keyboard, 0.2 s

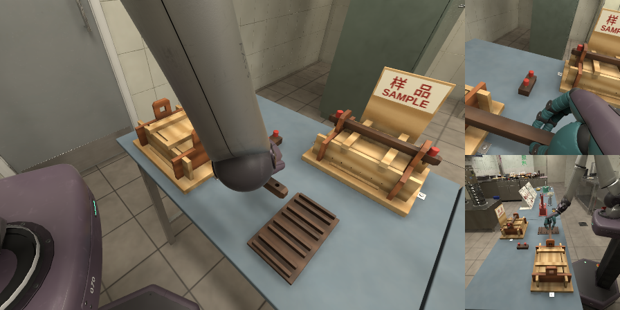R 34 360 366, -27 88 38, 74 -6 67, 15, tips 15 31 124, 24 61 126, 6 61 125, -10 43 56, -22 42 50. Base. Camera 487, 0 67 74, 100 0 0

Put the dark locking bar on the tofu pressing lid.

> a7 f1 w9 q1 x15
